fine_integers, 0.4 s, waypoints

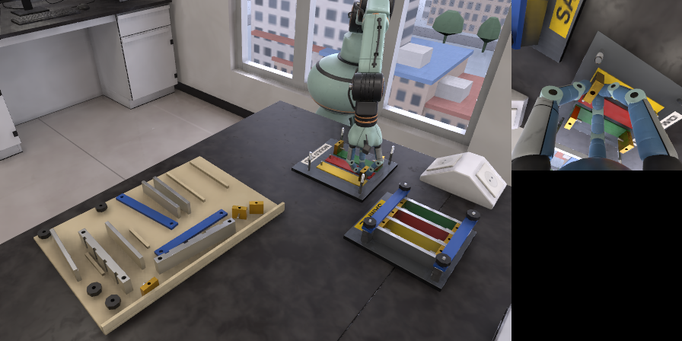R 359 -588 64, 12 0 -99, -99 -3 -12, 9, tips 0 -18 147, 7 7 145, -7 7 145. Base. Camera 759 -1504 733, -55 61 -58, 74 67 0
35879,-58839,6398,-21893,21301,-1223,906,0,-1761,14710,695,690,14471,-749,691,14457,0,0,0

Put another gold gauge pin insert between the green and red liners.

35818,-58766,5874,-21882,21308,-1232,0,0,-733,14262,101,69,14065,-244,7,14057,-4,1,0
